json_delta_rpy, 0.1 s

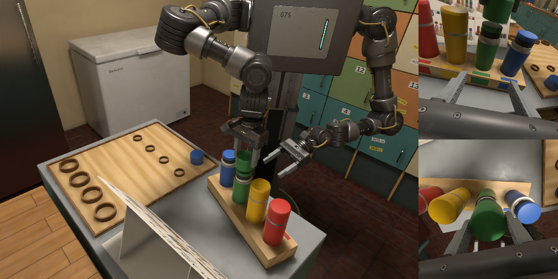R 475 -157 997, 0 0 -100, -65 -76 0, 59. L 390 -48 901, 51 -77 -37, -83 -56 0, 75. Base. Camera 1185 -211 1550, -82 -7 -57, -11 99 3

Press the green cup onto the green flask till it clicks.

{"right": {"grip": 0.45}}
